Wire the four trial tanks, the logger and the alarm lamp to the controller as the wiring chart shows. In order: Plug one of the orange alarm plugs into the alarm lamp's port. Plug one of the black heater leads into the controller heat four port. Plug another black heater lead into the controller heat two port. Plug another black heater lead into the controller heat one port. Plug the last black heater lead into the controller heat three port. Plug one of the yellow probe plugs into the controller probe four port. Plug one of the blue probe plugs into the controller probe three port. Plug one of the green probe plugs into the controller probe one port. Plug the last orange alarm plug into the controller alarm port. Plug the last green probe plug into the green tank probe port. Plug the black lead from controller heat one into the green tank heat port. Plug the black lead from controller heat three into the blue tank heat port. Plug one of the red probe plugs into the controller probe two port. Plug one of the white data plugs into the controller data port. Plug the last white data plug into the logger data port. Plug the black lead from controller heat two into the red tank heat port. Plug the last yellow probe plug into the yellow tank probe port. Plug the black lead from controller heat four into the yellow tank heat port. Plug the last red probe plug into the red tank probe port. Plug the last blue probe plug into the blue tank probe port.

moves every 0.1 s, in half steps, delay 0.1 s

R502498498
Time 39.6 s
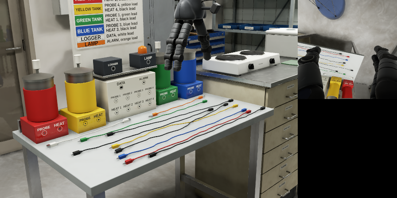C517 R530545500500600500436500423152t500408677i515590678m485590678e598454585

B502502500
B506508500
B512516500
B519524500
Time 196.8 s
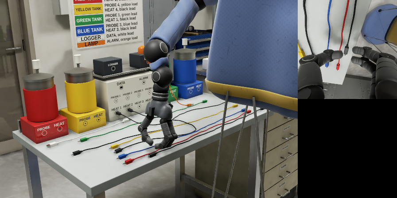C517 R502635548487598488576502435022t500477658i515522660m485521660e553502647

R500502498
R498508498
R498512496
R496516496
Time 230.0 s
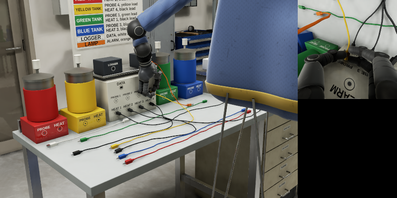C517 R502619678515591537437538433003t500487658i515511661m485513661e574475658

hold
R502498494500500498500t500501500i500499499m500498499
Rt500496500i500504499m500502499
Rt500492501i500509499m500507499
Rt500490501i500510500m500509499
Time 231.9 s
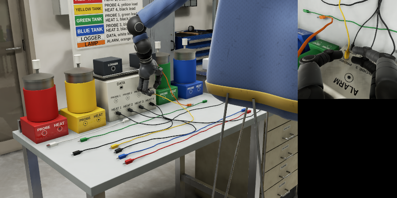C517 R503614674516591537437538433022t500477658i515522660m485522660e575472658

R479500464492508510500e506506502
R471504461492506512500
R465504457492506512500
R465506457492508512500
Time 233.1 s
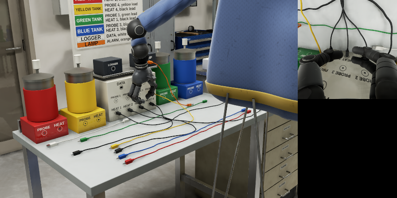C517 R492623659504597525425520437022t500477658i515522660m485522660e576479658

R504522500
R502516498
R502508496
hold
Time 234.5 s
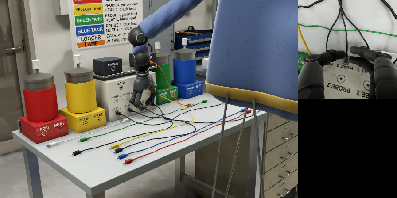C517 R492631660503597525425519436009t500483659i515515660m485515660e576484658

R500508502t500503498i500496498m500496498
R500506500t500501500i500499500m500499500
R500504498t500503499i500497499m500497499
Rt500500501i500501501m500501501
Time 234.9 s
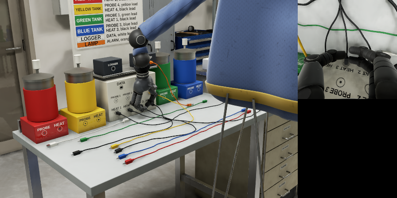C517 R492633661503597525425519437004t500486657i515512659m485513659e575485658

R500498498m500501501
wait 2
R500498498
hold
R498498498
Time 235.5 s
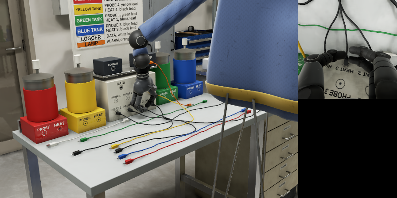C517 R492634662503597525425519436005t500486658i515513660m485513660e575486658

R498496500
R498496500
R498496500
R498496500
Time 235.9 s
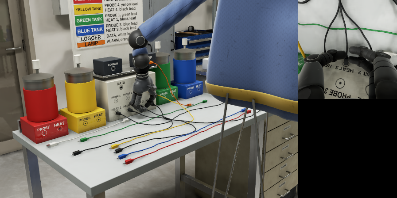C517 R492634662503597525425519436005t500486658i515513660m485513660e575486658

R498496502
hold
R498498500
hold
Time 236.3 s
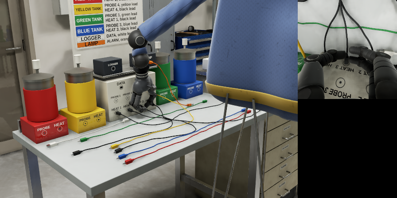C517 R491634663503597525425519436005t500486658i515513660m485513660e575486658

R498496498
hold
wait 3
R500496500
R498496500
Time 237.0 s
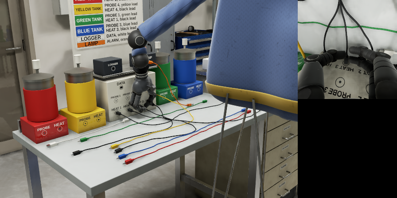C517 R491634663503597525425519436005t500486658i515513660m485513660e574486658

R498498500
R498498500
R496496500
R496496500
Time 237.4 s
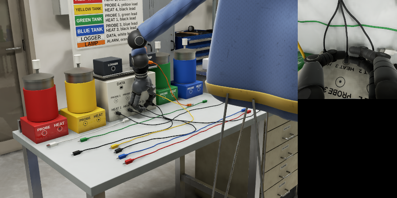C517 R491634664503597525425519437005t500486658i515513660m485513660e574486658

R498496500
R498498500
R498498502
R496498502t500499501
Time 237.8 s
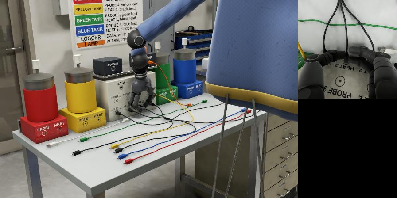C517 R490634664503597525425519437005t500486658i515513660m485513660e574486657

R494496504
R494496504500500500500
R494498504
R494498506
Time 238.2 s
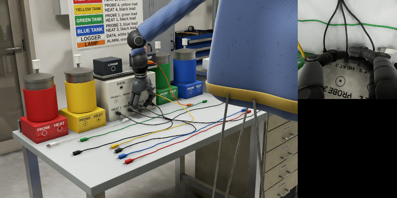C517 R490634664503597525425519437005t500486658i515513660m485513660e574487657

Rt500498502
hold
Rt500498503
hold
R492498506
R492498504t500497503
R494498504
R496498502
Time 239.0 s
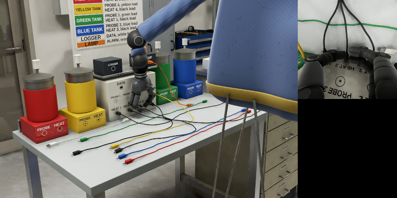C517 R490634664503597525425519437005t500486658i515513660m485513660e573487657

R500498498t500497503
R504498494
R508498490
R510494486t500501500e500498500
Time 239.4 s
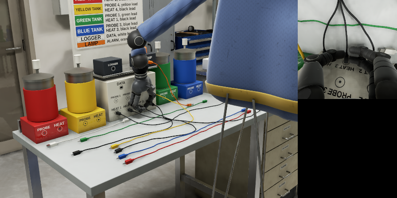C517 R490635664503597525425519437007t500483661i515513660m485513660e574487657

R510490486t500502498
R508486486
R506480486
R504474488
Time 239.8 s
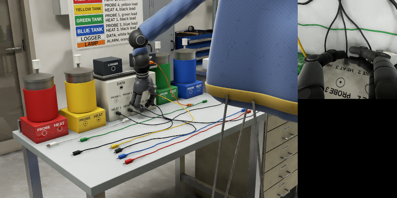C517 R492633661503597525425519436006t500485659i515513660m485513660e575485658

R504472490
R502474490
R500478492
R498484494
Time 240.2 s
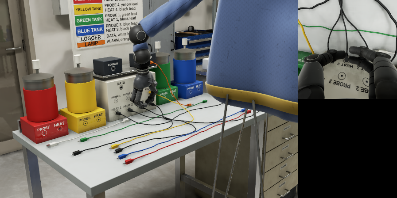C517 R493628660503597525425519437006t500485659i515513660m485513660e577483658

hold
R500496496
hold
hold
R500480488500498500500t500492500i500509500m500508500e500488500
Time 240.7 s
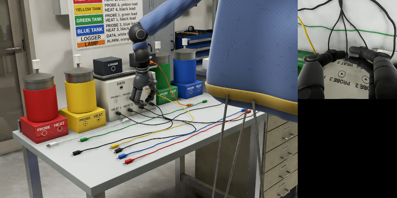C517 R493627659503597525425519437006t500485659i515513660m485513660e577482658

R498464476500494500500
R497446464500490500500
R501442454498486500500
R499438448498482500500
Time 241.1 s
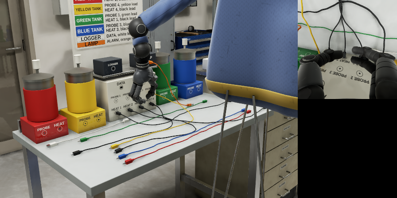C517 R492619654501597525429518432021t500477659i515521660m485521660e577477659

R499454440498480498500e498472498
R495470434498476498500
R493482428496470500500
R490486424496466500500
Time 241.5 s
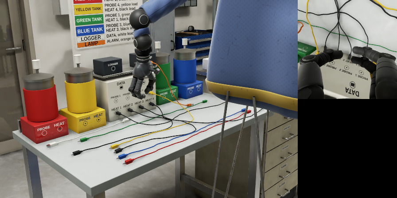C517 R492611641497597523441517421022t500477659i515522660m485521660e578471658

R488488420496466500500e482492494
R486490418496466498500
R484492418496466498500
R482494418496468500500
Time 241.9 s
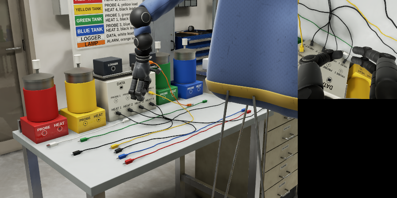C517 R489609624492598520464516408022t500477659i515522660m485521660e574469657

R480494420496468500500e472502491
R480494418496466500500
R480494416496466500500
R484494418496466500500e470502489
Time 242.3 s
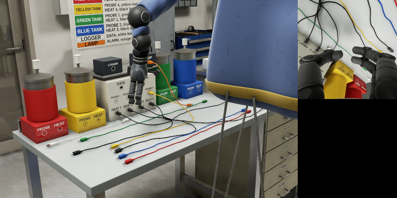C517 R484608607488598515488513402022t500477659i515522660m485521660e567469655

R486496420496466500500
R486496420496468500500
R486500418496470500500
R484506414496470500500e458510481
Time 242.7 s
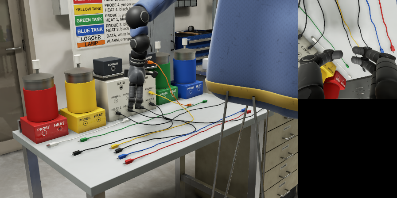C517 R481608590485598509512511401022t500477659i515522660m485521660e558469651

R482512408496468500500
R482518404498468500500
R486524404496470500500e445528471
R488528406496470500500
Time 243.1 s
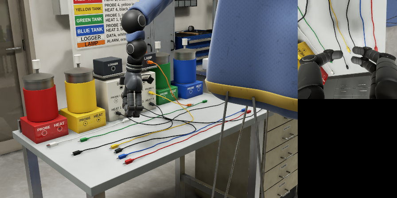C517 R477612570484599503535509407022t500477659i515522660m485521660e546472645

R486528414496470502500
R488532422496470500500
R491534436496470500500
R493534452496470502500e480530484
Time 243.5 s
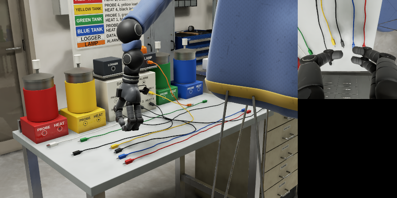C517 R474619553484599497555506417022t500477659i515522660m485521660e534479638

R497534466496470502500
R502536480498476500500
R502534490498484500500
R502536494498488500500
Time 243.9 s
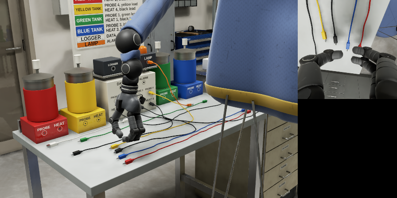C517 R474627546485599493570505429022t500477659i515522660m485521660e530485635

R502532498498490500500
R502524498500494500500
R502516498
R502508498500498502500
